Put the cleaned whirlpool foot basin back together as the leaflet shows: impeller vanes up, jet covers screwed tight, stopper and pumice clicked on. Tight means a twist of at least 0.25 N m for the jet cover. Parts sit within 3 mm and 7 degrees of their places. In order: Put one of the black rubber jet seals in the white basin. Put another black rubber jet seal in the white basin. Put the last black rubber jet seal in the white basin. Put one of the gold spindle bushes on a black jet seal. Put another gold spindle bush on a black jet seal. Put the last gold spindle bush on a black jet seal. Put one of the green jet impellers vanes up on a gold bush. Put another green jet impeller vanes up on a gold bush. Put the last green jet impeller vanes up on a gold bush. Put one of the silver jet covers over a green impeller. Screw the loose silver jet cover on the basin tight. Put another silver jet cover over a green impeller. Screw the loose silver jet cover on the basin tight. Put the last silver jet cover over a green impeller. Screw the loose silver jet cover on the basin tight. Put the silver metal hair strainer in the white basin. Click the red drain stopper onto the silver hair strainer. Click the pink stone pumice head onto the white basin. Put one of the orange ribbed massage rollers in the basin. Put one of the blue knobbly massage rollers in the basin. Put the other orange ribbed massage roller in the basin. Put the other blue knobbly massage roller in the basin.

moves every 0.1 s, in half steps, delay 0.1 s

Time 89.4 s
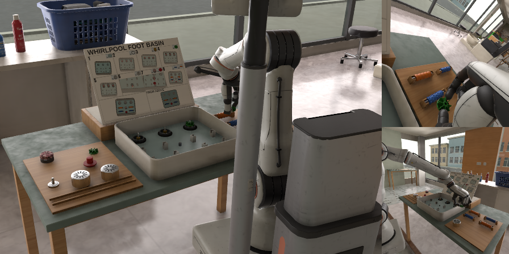C525 R541664645504600508546491589013t524543654i524591657m509563590r485560580l469559572e554569514

R390504480
R392506479
R392506479498502502500
R394508479
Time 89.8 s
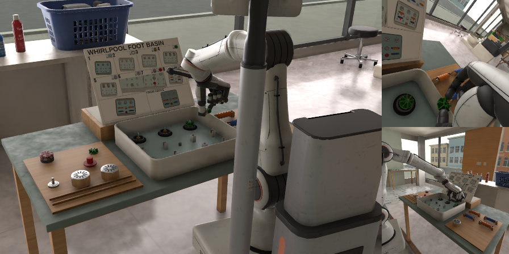C525 R517665640504600508547491588013t524543654i524591657m509563590r485560580l469559572e550570517

R392508481
R392512481498500502500
R394520479498502502500
R402526479
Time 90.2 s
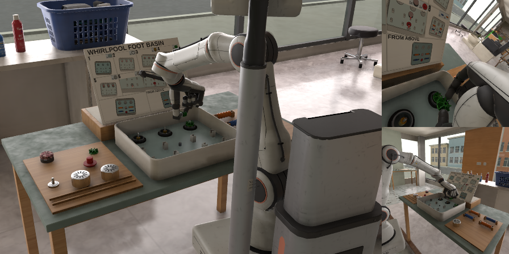C525 R490668636504600508549491587013t524543654i524591657m509563590r485560580l469559572e538574525

R427536485
R457540493
R482530497
R496516498
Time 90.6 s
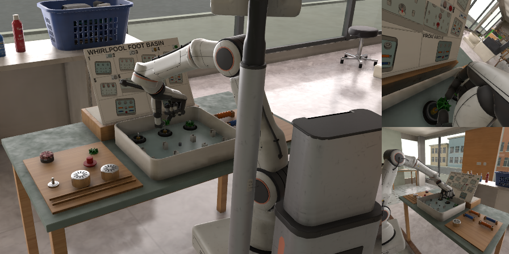C525 R479675634505600507549492587013t524543654i524591657m509563590r485560580l469559572e532577528

R504506498
R504502500
R502500500
hold
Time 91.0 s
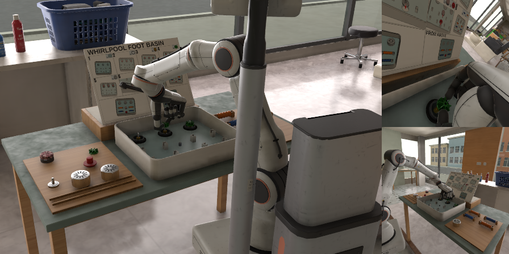C525 R479677634504600507549492587013t524543654i524591657m509563590r485560580l469559572e531577529

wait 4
R504498498
hold
hold
hold
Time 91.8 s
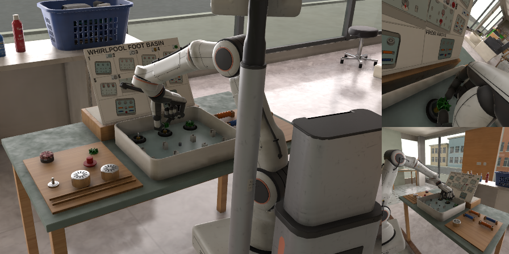C525 R479677634504600507549492587013t524543654i524591657m509563590r485560580l469559572e531577529

R504500500
R504502500
R504504500
R504506500
R502508498
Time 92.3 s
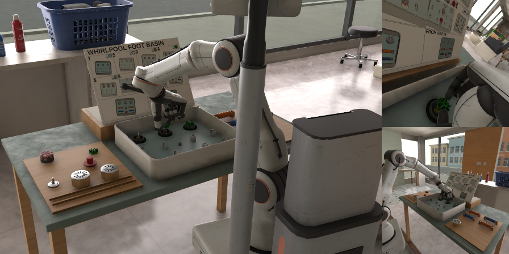C525 R479679634504600507549492587013t524543654i525591656m509563590r485560580l469559572e531577529

R502510498
R502510500
R504510500
R502506498
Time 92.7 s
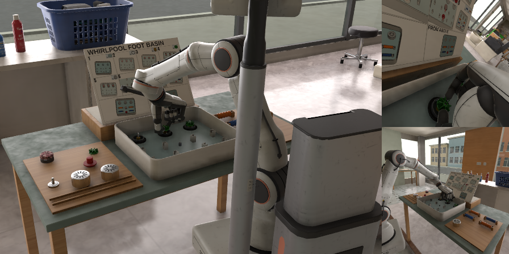C525 R479681634504600507549492587013t524543654i525591656m509563590r485560580l469559572e530578530

R502502498
hold
hold
hold
R502496500t501503499i501497499
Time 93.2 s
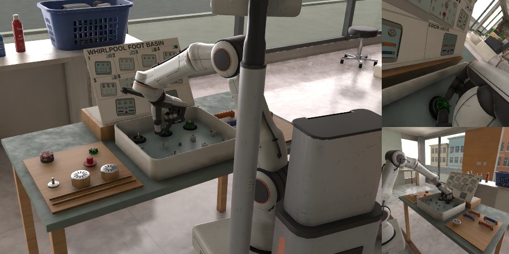C525 R479682634504600507549492587013t524543654i525591656m509563590r485560580l469559572e530578530

Rt500501500i500499500
R502496500t500499500i500501500
R502492498t500498500i500502500
R500476496t500498500i500502500
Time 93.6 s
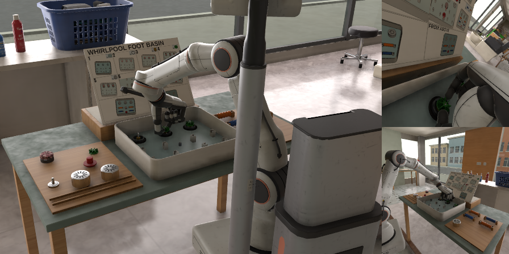C525 R479682634504600507549492587015t524541655i524592657m509563590r485560580l469559572e530578530

R493456492t499497500i499503499
R473442482500500502500i499503500m500499502r500499502l500499502
R448442470t500498500m500499508r501496504
R429452459502498502500i500501500m500498510r500498508l501497507
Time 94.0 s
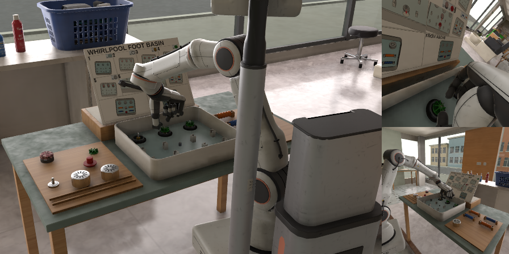C525 R476673632503600507549492587020t524538654i524595656m509563590r485560580l469559573e531576528

R419468456t500499500m500499510r500499506l501499505
R415480454500498504500m500500507r500500504l501499503
R413488454m500501505r500500503l500500502
R412494452500498504500r500500503l500500502
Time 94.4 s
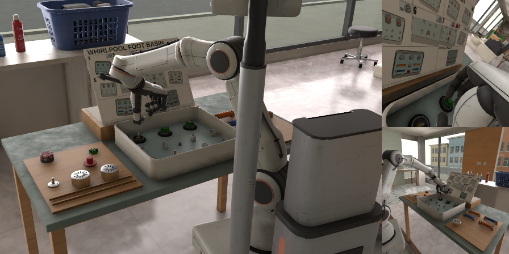C525 R456665622501600509548492587021t524537654i524596656m509561603r486557588l469556579e524579525

R412500452500496504500t500497500i500503500r500500503l500500502
R414504452500496504500r500500503l501500502
R417508454500498504500r500500503l501500502
R417518454500498504500l501500502
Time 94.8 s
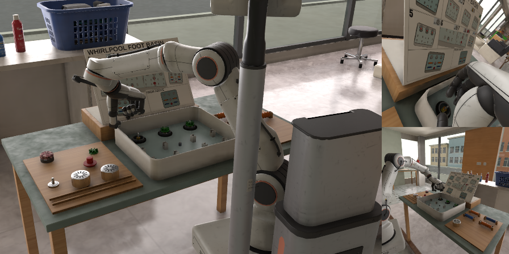C525 R436666611499600510546492588025t524535654i524599656m509562605r486557592l469556582e513584525

R421530453500496504500l500500502
R429546459500496504500l500499502
R441558466500498506500
R464562478
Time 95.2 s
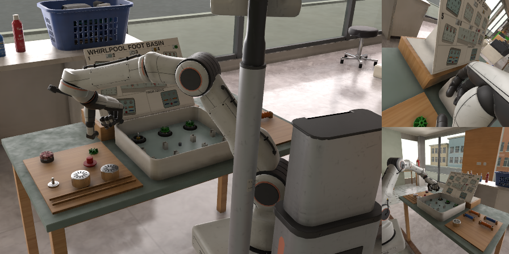C525 R421672603498599510545492589026t524534654i524599656m509562605r486557594l469556584e505589524

R487554491500498504500
R500534498
R502516500
R502504502
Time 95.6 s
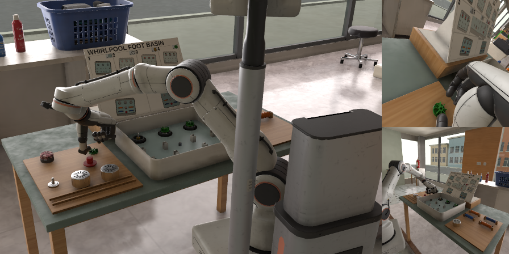C525 R416684600496599511545492589026t524534655i524599656m509562605r486557594l469555585e500593524

hold
hold
hold
R502506498
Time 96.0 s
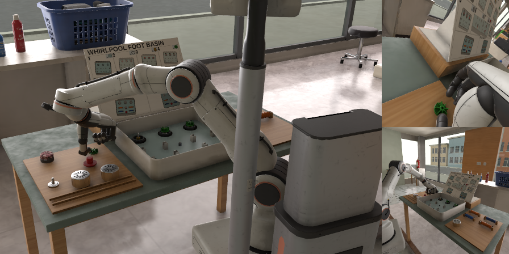C525 R416685600495599511545493589026t524534655i524599656m509562605r486557594l469555585e500593525

R502516500
R500516500
R502510500
R502504498
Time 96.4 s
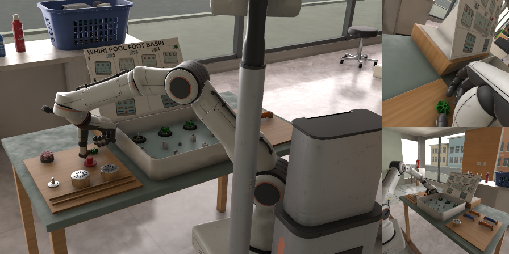C525 R415688600495599511545493589026t524534655i524599656m509562605r486557594l469555585e499594525

R502502498t500504500i500497500
Rt501510500i501492500
R502500500t500512500i501488500
Rt500509500i501490500
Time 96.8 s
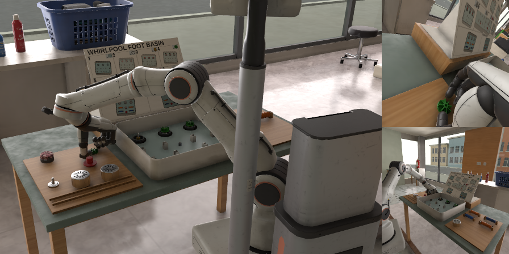C525 R415689600495599511545493589016t524540655i524593657m509562605r486557594l469555585e499594525

Rt500495500i500500499
Rt500497499i500498498m500500499r500500499l501500499
Rt500500498i500496497m500499495r500500496l501501496
R502494498t500503498
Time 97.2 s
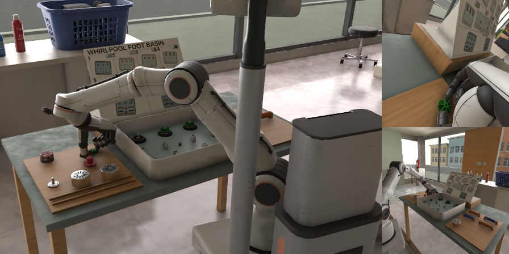C525 R415689600495599511545493589015t524540654i525590656m509562603r486557592l470556583e499595525

R502486498m500500495r500500496l501501496
R502476498t501506499i501495499m500500495r500500496l501501496
R504472500r500500496
R504468500m500500496r500501496l500501497
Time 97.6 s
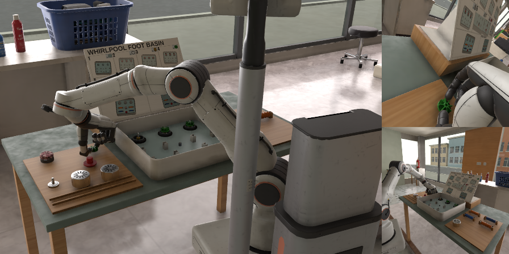C525 R415686600495599511545493589013t524541654i525589656m509561597r486557587l470557578e500594525

R502466500t501506499i501494499m500500496r500501496l500501497
R502476498i501494498m500500496r500501496l500501497
Rm500501496r499501496l500501497
hold
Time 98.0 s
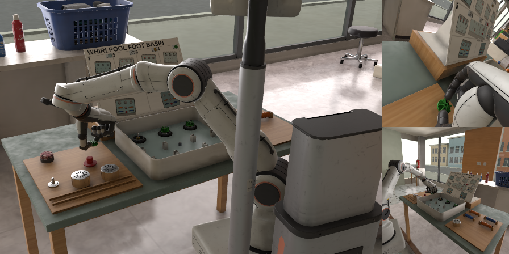C525 R415681600495599511545493589013t524541655i525589657m509562591r486558582l470559574e501592524

Rm500502498r499502498l500501498
R502494500
R508470503500498500500
R517444507500496500500r500502499
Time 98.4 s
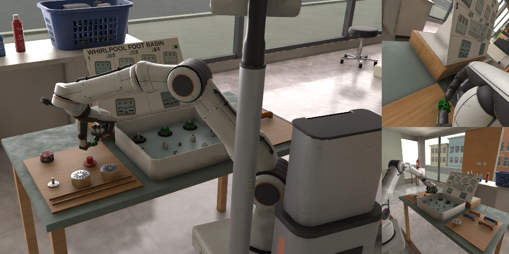C525 R416680600495599511544493589014t525541655i525589657m509564589r486559580l469560572e501592524

R539432517500494500500
R560438528500492500500
R577456537500490500500
R585474542500490500500
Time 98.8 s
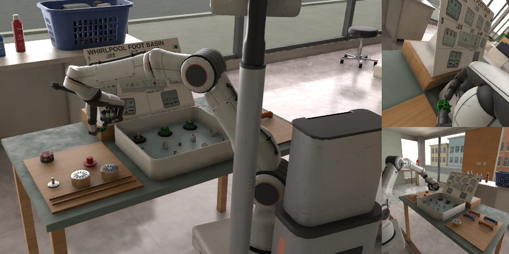C525 R428666606495599510538492592014t525541655i525589657m509564589r486561579l469560572e514583523

R591490544500492500500
R591500544502492500500
R587516542502492500500
R577530537500492500500
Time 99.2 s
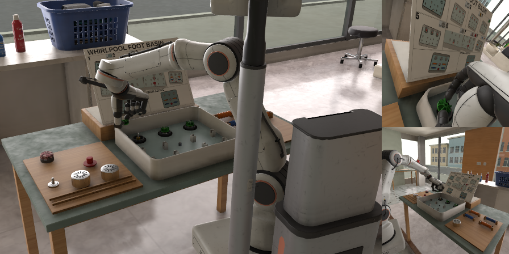C525 R447667616494599510531493595014t525541655i525589657m509564589r486561579l469560572e527576522

R554542524500494500500
R527542510
R510532501
R502516500502500500500
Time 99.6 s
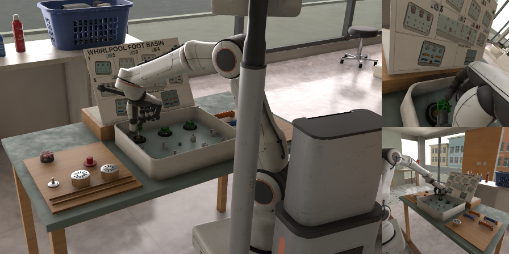C525 R454675620493599509529493596014t525541655i525589657m509564589r486561579l469560572e530575522

R502508498
R502504498
hold
hold
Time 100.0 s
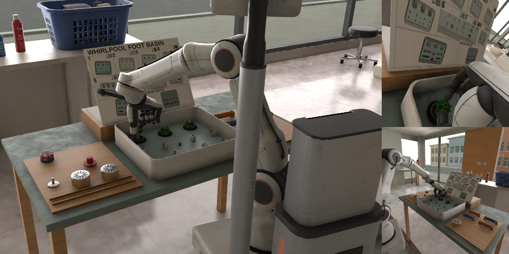C525 R454677620493599510529493596014t525541655i525589657m509564589r486561579l469560572e529576523

R502498500
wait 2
R502502500
R502508498
R502512498
R502512500
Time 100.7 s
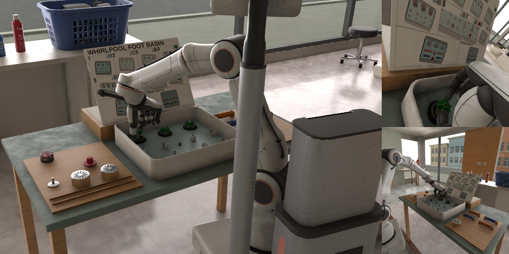C525 R454679619493599510529493596014t525541655i525589657m509564589r486561579l469560572e529576523

R502510500
R502510498
R502506498
hold
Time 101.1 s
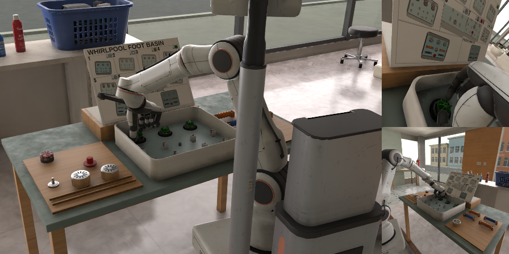C525 R454682619493599510529493596014t525541655i525589657m509564589r486561579l469560572e528577524

hold
Rt501504498i501496498
Rt500502500i500498500
R502496500t500499500i500501500
R502490500t500499500i500501500
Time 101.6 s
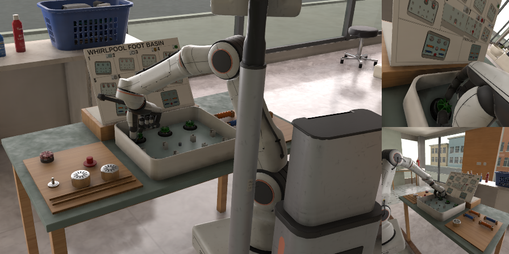C525 R454682619493599510529493596015t525541655i525589657m509564589r486561579l469560572e528576524

R504472498500494500500t500498500i500502500
R502450496500488500500t500498500i500502500
R499428490500478498500t499495500i499506500m500499502r500499502l500499502
R493416480500468498500t499497500i499505499m500499508
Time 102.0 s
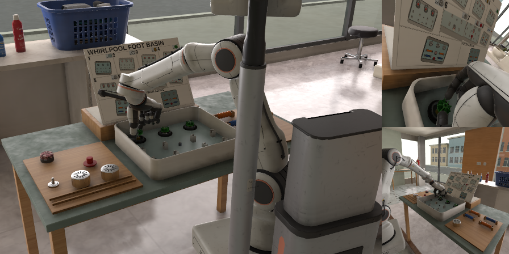C525 R454676619493599510524492597018t524539655i525592657m509564589r486561579l469560572e531575522

R481426461498464498500t499499500m500497510r500497508l501497507
R472446444498466500500t500501500m500499510r500498506l501498504
R470474442498472500500m500500507l501498507
R474496450498478500500m500501505r500500503l501499506
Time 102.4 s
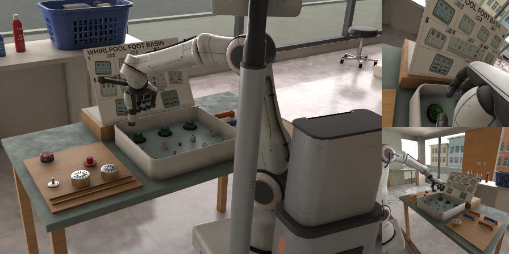C525 R449660610492599507496493600022t524536655i524597656m509561601r486558587l469557578e541571514

R486504471
Rr500500503
Rr500500503l500500501
Rr500500503
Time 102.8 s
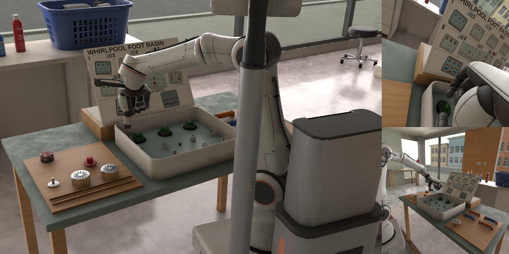C525 R446661604492600506489493599022t524537655i524597656m509562605r486558590l470555584e541571512

Rr500500503
hold
Rt500499501i499502503
Rt501492511i498512514
Rt500473521i497531521
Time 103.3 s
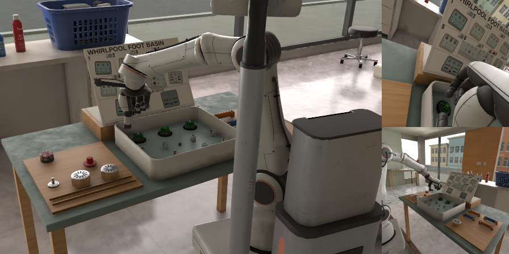C525 R446661604492600506490493599024t524536656i523599659m509562605r486558594l469555584e541571513

Rt501462519i499542515
Rt498463508i500533504
Rt497477500i501513499
Ri501505498
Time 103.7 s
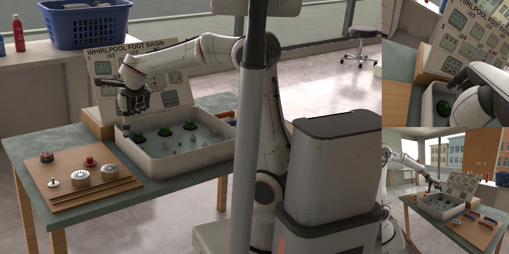C525 R446661604492600506490494599085t524497677i521643678m509562605r486558594l469555584e541571513

Rt499495498i500503499
Rt500497499
Ri500501500
hold
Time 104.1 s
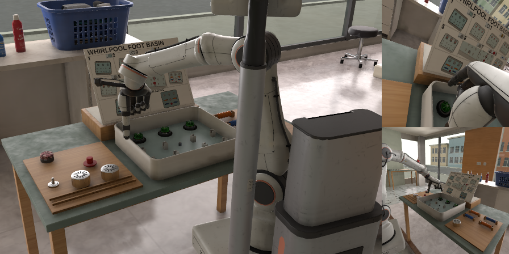C525 R446661604492600506490494599100t521484675i521649676m509562605r486558594l469555584e541571513

hold
R495480488500490500500
R488462475500478500500
R481460457500470498500
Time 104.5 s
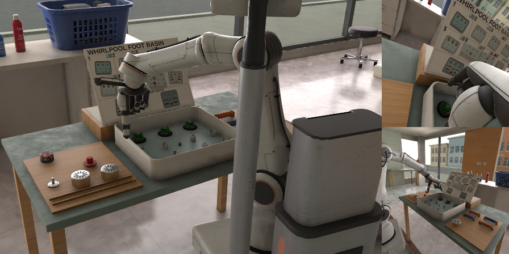C525 R444657602492600505482493598100t521484675i522649676m509562605r486558594l469555584e543570511

R474472442500464498500
R470484438500462500500
R470490440500462500500
R472496444498464498500
